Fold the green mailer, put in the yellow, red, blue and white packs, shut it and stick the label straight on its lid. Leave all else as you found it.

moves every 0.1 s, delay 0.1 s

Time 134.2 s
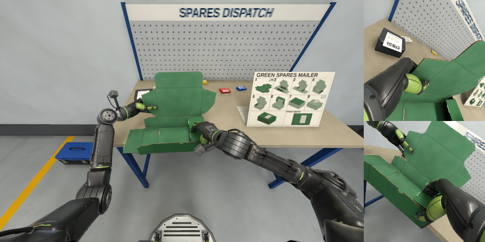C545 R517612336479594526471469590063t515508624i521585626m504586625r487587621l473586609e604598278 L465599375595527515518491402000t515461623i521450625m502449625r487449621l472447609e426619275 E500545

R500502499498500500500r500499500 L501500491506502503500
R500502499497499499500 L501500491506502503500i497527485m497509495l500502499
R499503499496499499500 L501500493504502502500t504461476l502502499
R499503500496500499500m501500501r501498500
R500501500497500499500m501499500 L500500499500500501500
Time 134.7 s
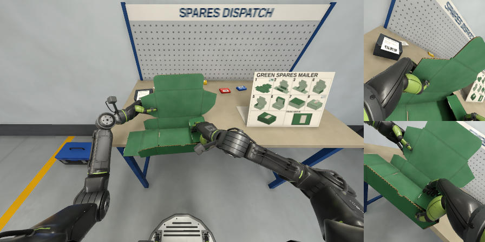C545 R517613336479595522470473591063t515508624i521585626m503587625r487587621l473588609e603598279 L465599371594529515515501401000t516460623i521449626m506449625r487449621l472449609e425621272 E500545

L500501499i497528484m499511494l501501500
Rt500501500r500498501
hold
hold
hold
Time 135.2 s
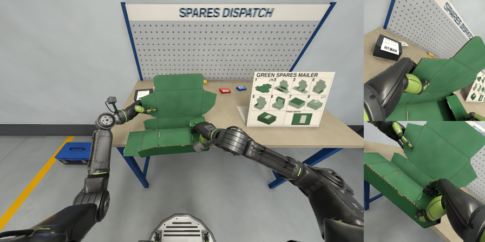C545 R517614336480596520470475592063t515508624i521585626m504586625r488586622l473588609e603598279 L465599371594529515516502401000t516461623i521449626m502450624r487450621l473449609e425621272 E500545

hold
R501500499
Lt504461477m503511494l499501500
Rr499498499
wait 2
R501497500493498497500 Lm503511493r501504498l500502500
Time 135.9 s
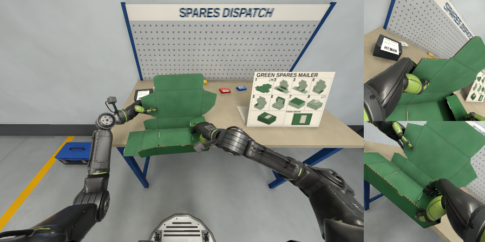C545 R517614336480596520470475592063t515508624i521585626m504586625r487586621l473588609e603598279 L465599371594529515516502401000t516461623i521449626m502450625r487450621l471450609e425621272 E500545

R501494501486496494500
R501493501483496493500
R501493501483495493500 Lm501510495l501502499
R502493501485492493500
R503494501487488493500r500499501
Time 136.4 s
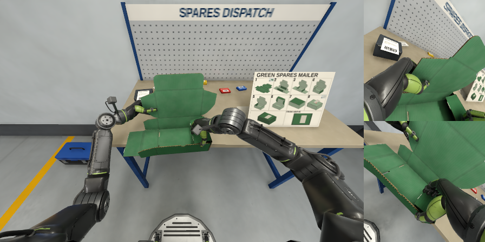C545 R518611336490599493461502592063t515508624i521585626m504586625r487586621l473588609e600591288 L465599371594530515515501401000t516461623i521449626m504450625r487450621l472451609e425621272 E500545

R504495501489486493500
R504496501490486493500
R505497501492485494500
R505498501495484496500
R506499501499483497500
